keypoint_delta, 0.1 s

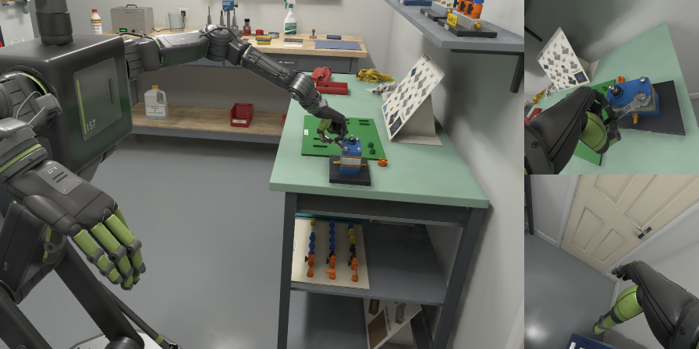R -203 351 456, 1 100 -1, 98 -1 -21, 96, tips 15 -12 123, 21 106 124, 4 106 125, -13 107 122, -28 104 102. L 238 540 1332, 7 100 3, -92 8 -39, 2, tips 19 -32 107, 20 -56 108, 7 -43 64, -10 -41 57, -21 -38 54. Base. Camera 1489, 1 44 90, 100 -2 0

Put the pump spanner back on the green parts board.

R500500500 L498499502503499501495500498t500497497i500508496m500500500r500500499l500499500 B500500500
